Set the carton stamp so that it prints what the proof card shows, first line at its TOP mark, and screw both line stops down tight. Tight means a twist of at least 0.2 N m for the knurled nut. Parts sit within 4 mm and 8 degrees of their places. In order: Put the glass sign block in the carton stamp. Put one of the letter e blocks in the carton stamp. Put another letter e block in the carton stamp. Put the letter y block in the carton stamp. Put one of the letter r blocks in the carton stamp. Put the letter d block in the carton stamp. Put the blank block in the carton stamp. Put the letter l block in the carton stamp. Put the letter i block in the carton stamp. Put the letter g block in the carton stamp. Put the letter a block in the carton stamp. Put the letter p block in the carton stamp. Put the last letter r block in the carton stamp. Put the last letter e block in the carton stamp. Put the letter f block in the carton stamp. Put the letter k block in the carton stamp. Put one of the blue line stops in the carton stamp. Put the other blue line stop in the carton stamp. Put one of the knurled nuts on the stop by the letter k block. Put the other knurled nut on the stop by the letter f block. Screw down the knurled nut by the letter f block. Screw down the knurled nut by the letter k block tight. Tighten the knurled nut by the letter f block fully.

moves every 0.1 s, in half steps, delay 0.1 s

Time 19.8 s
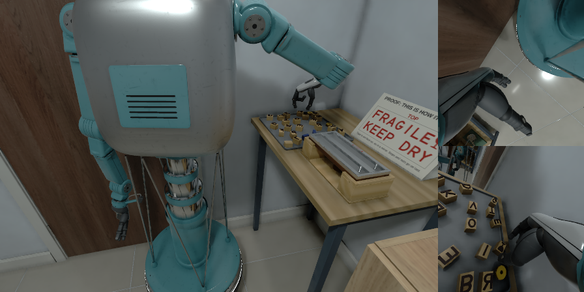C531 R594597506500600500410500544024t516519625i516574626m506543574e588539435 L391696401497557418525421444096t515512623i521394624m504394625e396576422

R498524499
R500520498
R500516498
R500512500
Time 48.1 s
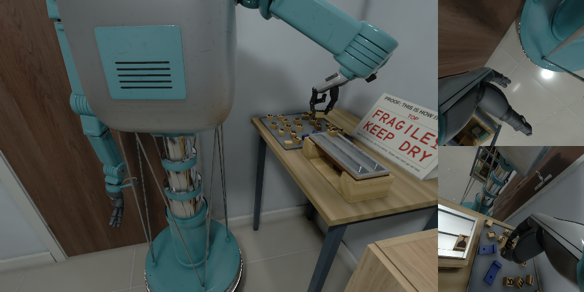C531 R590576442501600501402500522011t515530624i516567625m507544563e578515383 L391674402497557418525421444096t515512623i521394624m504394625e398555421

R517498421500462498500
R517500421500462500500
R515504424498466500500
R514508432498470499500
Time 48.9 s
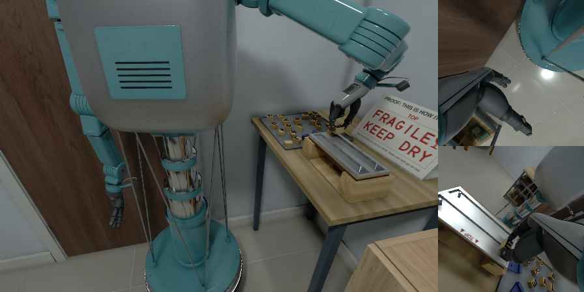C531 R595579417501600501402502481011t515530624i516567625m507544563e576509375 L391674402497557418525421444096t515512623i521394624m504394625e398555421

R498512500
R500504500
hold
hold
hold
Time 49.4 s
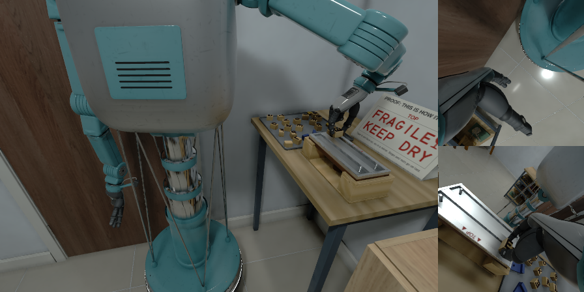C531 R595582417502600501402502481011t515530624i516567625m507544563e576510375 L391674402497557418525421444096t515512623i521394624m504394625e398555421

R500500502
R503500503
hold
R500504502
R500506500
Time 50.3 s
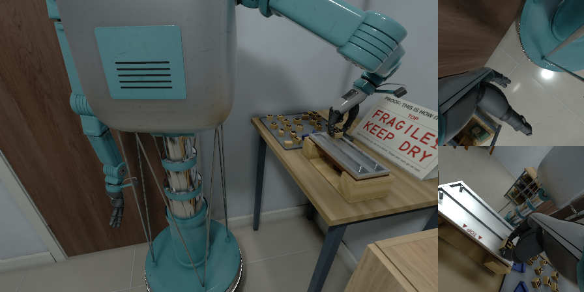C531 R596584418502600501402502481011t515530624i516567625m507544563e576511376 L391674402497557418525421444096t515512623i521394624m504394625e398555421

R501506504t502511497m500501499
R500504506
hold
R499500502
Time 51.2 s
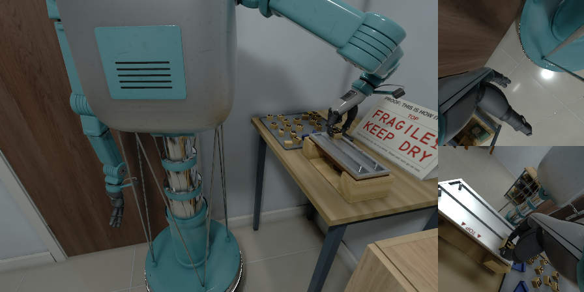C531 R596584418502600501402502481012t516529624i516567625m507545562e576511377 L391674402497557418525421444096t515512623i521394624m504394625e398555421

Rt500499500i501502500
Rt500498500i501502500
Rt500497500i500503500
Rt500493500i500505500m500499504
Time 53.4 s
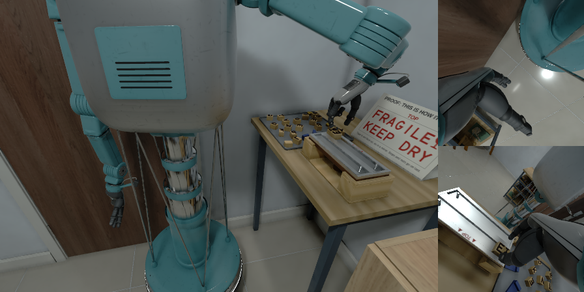C531 R595576419502600501402502481023t515520624i515573626m507543574e576509375 L391674402497557418525421444096t515512623i521394624m504394625e398555421

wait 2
R502500522500508500500t500498500i500502500
R502498547498516500500
R504498571499526502500
R507500585500532502500e526514545
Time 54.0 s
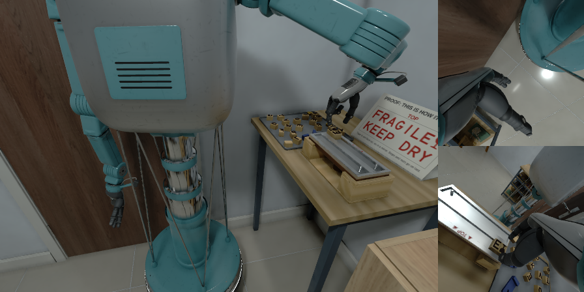C531 R596576423502600501401502487025t515519624i515575626m507543574e578510378 L391674401497557418525421444096t515512623i521394624m504394625e398555421

R509506593500534500500
R510512595500534500500
R510524595502534501500
R509536591502534501500
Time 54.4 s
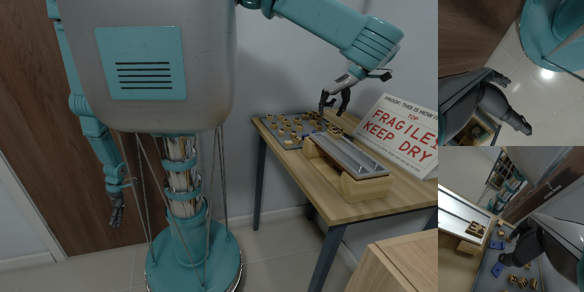C531 R597577442501600500401501511026t515519624i515575626m507543574e583513388 L391674401497557418525421444096t515512623i521394624m504394625e397555420

R508540589500532500500
R506538589500532500500
R507538591502532500500
R508538589502532500500
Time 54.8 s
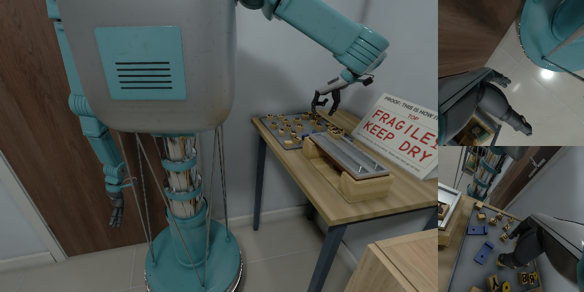C531 R599585462500600499406500535026t515518624i515575626m507543574e585519402 L391674401497557418525421444096t515512623i521394624m504394625e397555420

R508536579502528500500
R504534565502524500500
R502532541500516500500
R501530520
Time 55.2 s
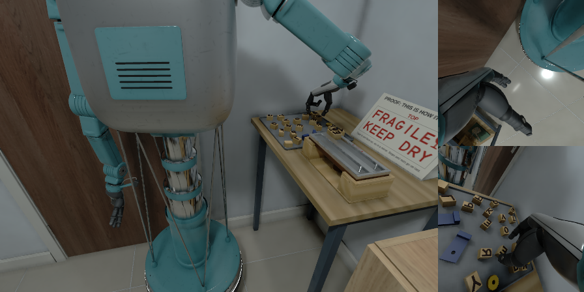C531 R601592479499600500415499553026t515518624i515575626m507543574e584525415 L391674402497557418525421444096t515512623i521394624m504394625e397555420

R500518506501502498500
R500508500
hold
R500500500
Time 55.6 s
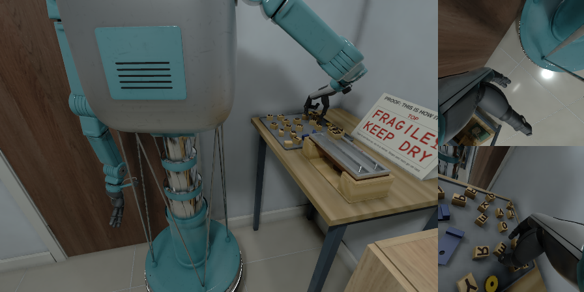C531 R601597481500600500417500556026t515518624i515575626m507543574e583526418 L391674402497557418525421444096t515512623i521394624m504394625e397555420

hold
R500506500
R500514500
R500520502
R500520502
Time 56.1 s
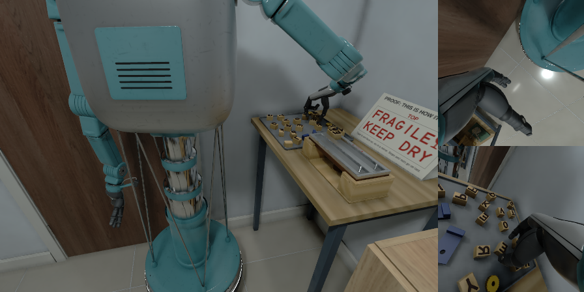C531 R601598481500600500417500556026t515518624i515575626m507543574e582527418 L391674401497557418525421444096t515512623i521394624m504394625e397555420

R500518500
R500516498
R500512500
R500508500
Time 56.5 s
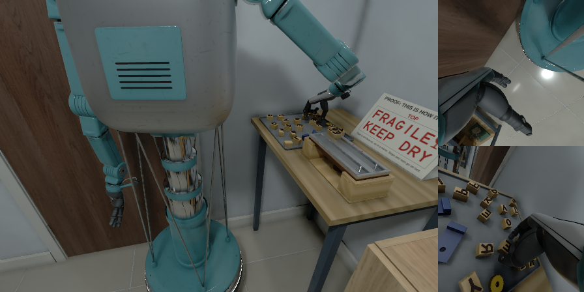C531 R601602481500600500417500556026t515518624i515575626m507543574e581528420 L391674402497557418525421444096t515512623i521394624m504394625e397555420

hold
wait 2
Rt500503500i500497500
Rt500505500i500494500
Rt500505500
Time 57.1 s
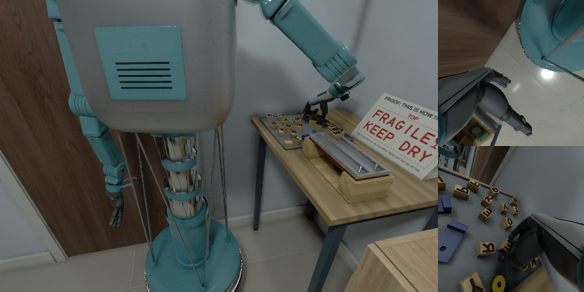C531 R601603481500600500417500556025t515519624i515575626m507543574e581529421 L391674402497557418525421444096t515512623i521394624m504394625e397555420

Rt500504500i500494500
Rt500504500i500494500
Rt500504500i500494500
Rt500504500i500494500
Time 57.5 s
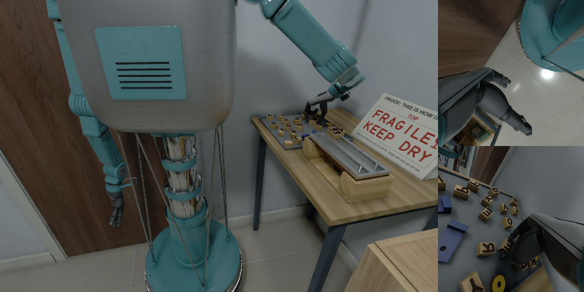C531 R601603481500600500417500556016t515524624i515568626m507543574e581529421 L391674402497557418525421444096t515512623i521394624m504394625e397555420

Rt500500499i500498500
Rt500505499i501494498m500500499
Rt501510498i502489497m500500497
Rt501514497i502487496
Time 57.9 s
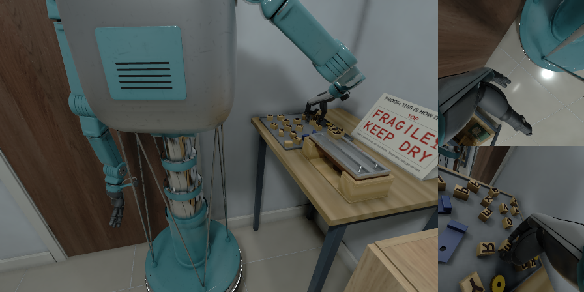C531 R601603481500600500417500556014t515525624i515565626m507543574e581529421 L391674402497557418525421444096t515512623i521394624m504394625e397555420

Rm500500497
Rt501514497i502487496m500500497
Rm500500497
Rm500500497
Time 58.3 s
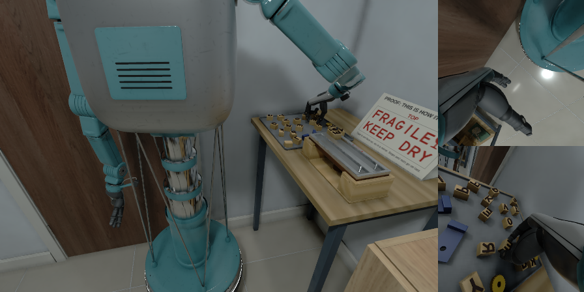C531 R601603481500600500417500556012t515526624i516564625m507543570e581529421 L391674402497557418525421444096t515512623i521394624m504394625e397555420

R500496500m500500497
R500480502
R500460500500502500500m500500497
R498446484500512500500
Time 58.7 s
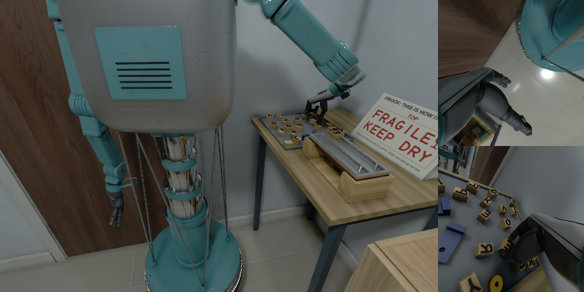C531 R601600482500600500417500556012t515526624i516564625m507543567e581528420 L391674402497557418525421444096t515512623i521394624m504394625e397555420

R495442466500524502500e510472419
R495454456500530502500m500501498
R492470454500534502500
R490480455500536500500
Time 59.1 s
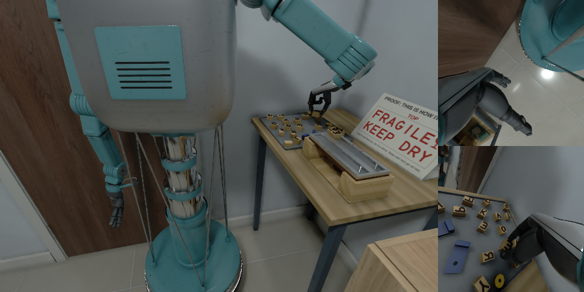C531 R600589474500600500428500570013t515526624i516564625m507544564e583523405 L391674401497557418525421444096t515512623i521394624m504394625e397555421

R492480454500536500500
R494480452498536500500
R494482454499536502500
R492484454500536502500
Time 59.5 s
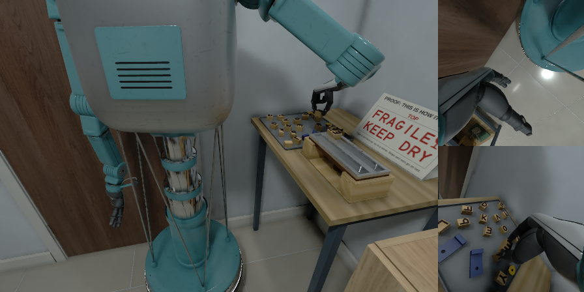C531 R598585464500600499450500586013t515526624i516564625m507544563e577522389 L391674402497557418525421444096t515512623i521394624m504394625e398555421

R492484454500536500500
R492484454500536500500
R493482456500534500500
R492482454500534500500e446500452
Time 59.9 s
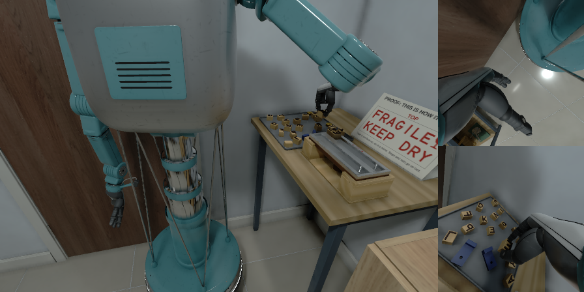C531 R597581455499600500475500597013t515526624i516564625m507544563e568521376 L391674402497557418525421444096t515512623i521394624m504394625e398555421

R492482453500536500500e434514459
R494482452500536500500e428522469
R494484454500536500500e428524477
R495488458498536500500
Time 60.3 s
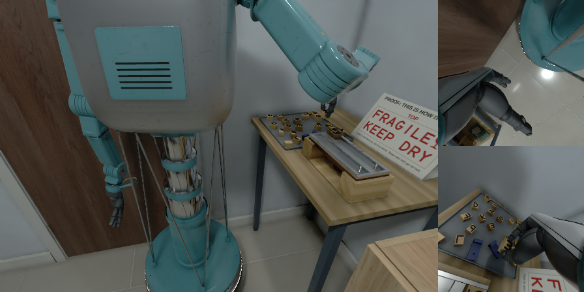C531 R596577445500600500501500600013t515527624i516564625m507544563e555523367 L391674401497557418525421444096t515512623i521394624m504394625e397555420

R495492458498536500500
R493496456500536500500
R490500455500536500500
R492500454500536500500
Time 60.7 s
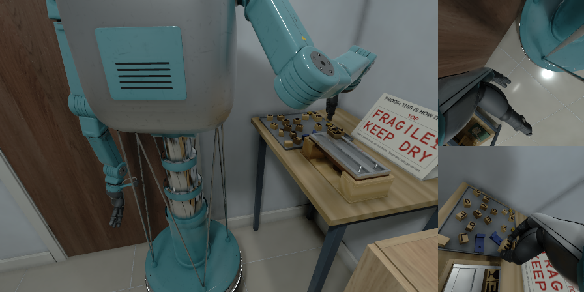C531 R594576435499600500528500596013t515527624i516564625m507544563e542524362 L391674402497557418525421444096t515512623i521394624m504394625e397555419

R492500453500534500500
R492500453500534500500t502513496m500501499
R492500453498536500500e444492492
R492500453498536500500e451482488
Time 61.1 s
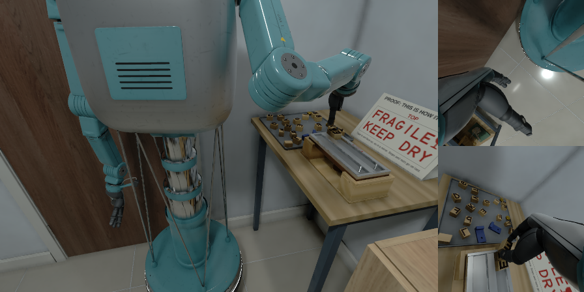C531 R593576425499600500552500586013t515527624i516564625m507545563e528524359 L391674401497557418525421444096t515512623i521394624m504394625e397555419

R492500453500536500500e457474484
R492500454500536500500e459474486
R495500456500536500500e462478489 Le499500494
R495500456498536500500e465480492
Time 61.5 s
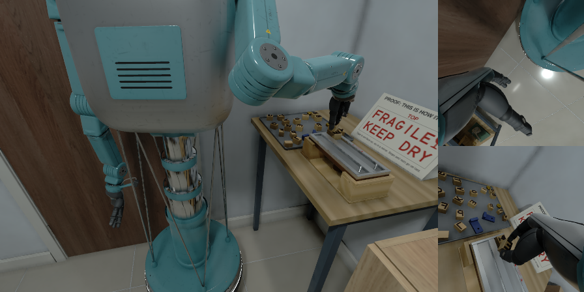C531 R591576415499600500573501569013t516527624i516564625m507545562e518520356 L391674402497557418525421444096t515512623i521394624m504394625e398555421

R494500454498536500500e464482495 Le498500492
R494500452500536500500e464482497
R494502452500534498500e465484499 Le499500494
R494500454498534499500e467486500
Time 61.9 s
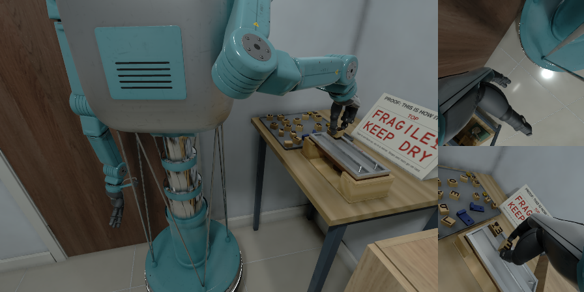C531 R590576405499600500588501547013t516527624i516564625m507545562e511516355 L391674402497557418525421444096t515512623i521394624m504394625e397555421

R493500456498536500500e471488501 Le499500494
R494504460500532500500e475490500
R493514467500526500500e482494503
R496522478500518500500e496496499 Le500500502
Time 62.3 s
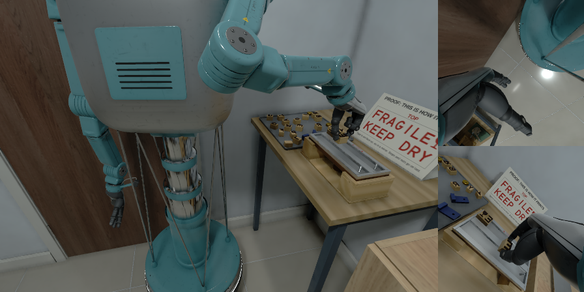C531 R589576396499600500597501524013t516527624i516564625m507545562e505513355 L391674401497557418525421444096t515512623i521394624m504394625e397555419

R502528491e509496496
R501524498e513496495
R500514498
Re505496497
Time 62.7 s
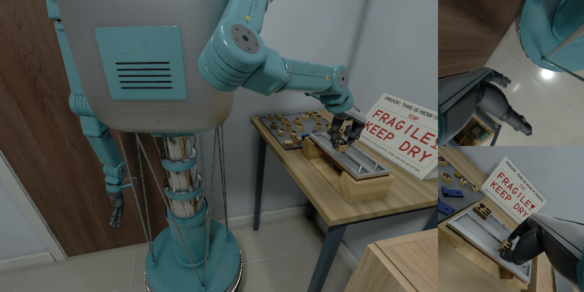C531 R589581394499600500598501519013t516527624i516564625m507545562e505512354 L391674401497557418525421444096t515512623i521394624m504394625e397555420

Le500500500
hold
hold
R502502500
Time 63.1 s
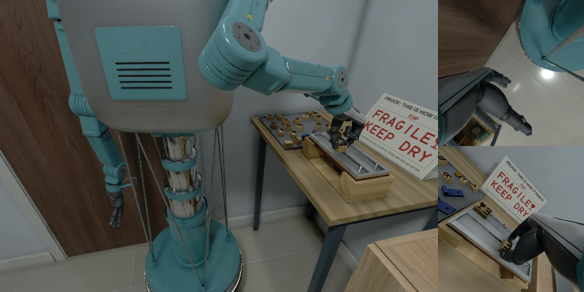C531 R588582394499600500598501519013t516527624i516564625m507545562e506511354 L391674401497557418525421444096t515512623i521394624m504394625e397555420

R503502497e509494496
R503506497
R501510498e507496496
R500512500
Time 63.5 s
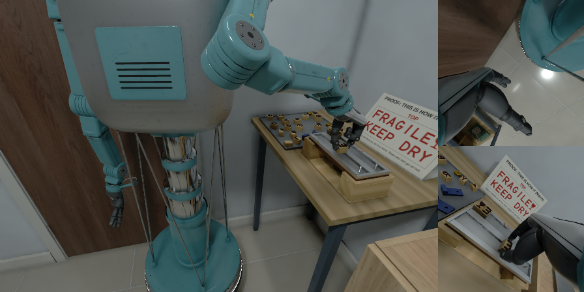C531 R589583394499600500598501519013t516527624i516564625m507545562e507511353 L391674402497557418525421444096t515512623i521394624m504394625e397555420

R500512500
R499510502e504500499
hold
R499502502
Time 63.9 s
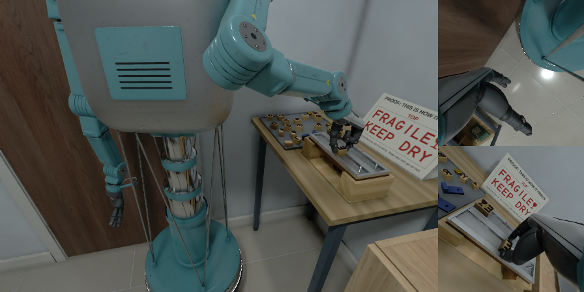C531 R589585394499600500598501519013t516527624i516564625m507545562e508511353 L391674401497557418525421444096t515512623i521394624m504394625e397555420

hold
R499500502
hold
hold
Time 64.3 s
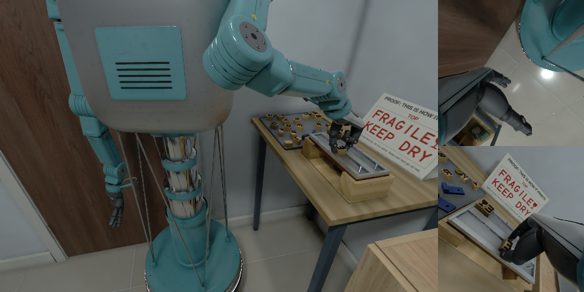C531 R589585394499600500598501519013t516527624i516564625m507545562e508511353 L391674401497557418525421444096t515512623i521394624m504394625e397555420

hold
Rt501507499i501493499
Rt500499500i500499500
Ri500501500
Rt500498500i500502500
R500502500t500498500i500502500
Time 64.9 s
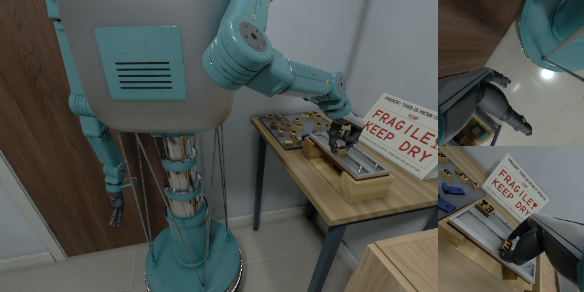C531 R589585395499600500598501519015t516525624i516565626m507545562e508511353 L391674402497557418525421444096t515512623i521394624m504394625e397555420

Rt500498500i500503500
Rt500492500i500511500m500499504
Rt500494500i500513499m500499506
Rt500496500i500513499
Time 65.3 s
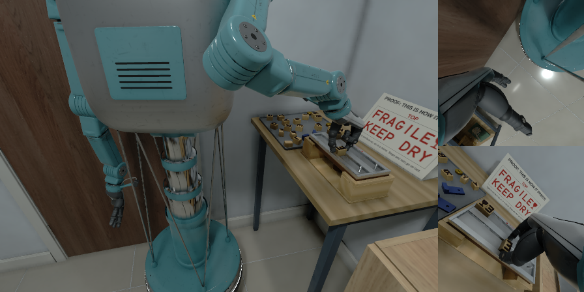C531 R589585394499600500598501519019t516522624i516568625m507545563e508511353 L391674402497557418525421444096t515512623i521394624m504394625e397555420

Rm499500506
Ri500501500m499500506
Ri500496500m500499505
Ri500496501m500499503
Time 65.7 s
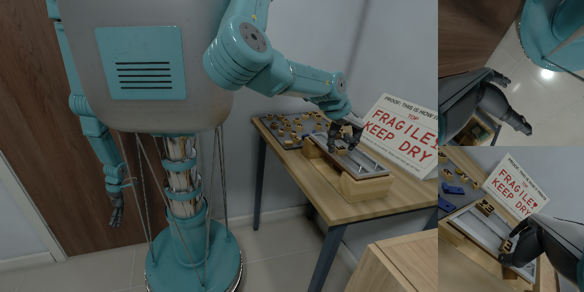C531 R589585394499600500598501519029t515518624i516580625m506544571e508511353 L391674402497557418525421444096t515512623i521394624m504394625e397555420

hold
Rm500500501
R500494500
R500486500
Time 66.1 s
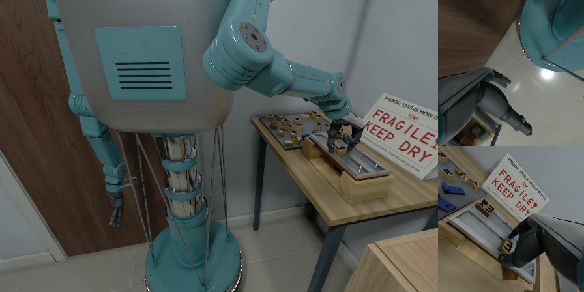C531 R589585395499600500598501519027t515518624i516577626m506543574e508511353 L391674402497557418525421444096t515512623i521394624m504394625e397555420

R500478500e494496500
R500470500e486500503 Le500500500
R501466504
R505464513500498500500e502498500
